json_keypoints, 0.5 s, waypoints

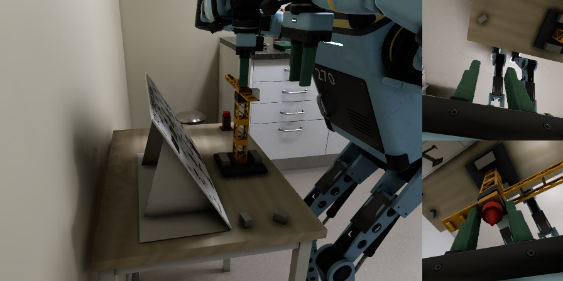R 373 -26 257, 1 1 -100, -32 -95 -1, 36. L 338 203 312, 0 1 -100, -3 -100 -1, 35. Base. Camera 668 781 456, -23 -89 -40, -97 25 1
{"right": {"points": [372.6, -27.4, 376.6, 382.3, 0.2, 256.8, 364.5, -53.1, 256.3]}, "left": {"points": [338.5, 201.1, 432.3, 337.4, 175.1, 312.0, 339.2, 230.0, 312.6]}, "base": [0.0, 0.0, 0.000]}

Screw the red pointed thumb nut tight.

{"right": {"points": [372.4, -27.0, 376.6, 361.1, -9.8, 256.6, 385.8, -42.8, 256.6]}, "left": {"points": [338.5, 201.3, 432.0, 337.3, 175.2, 311.7, 339.2, 230.1, 312.3]}}
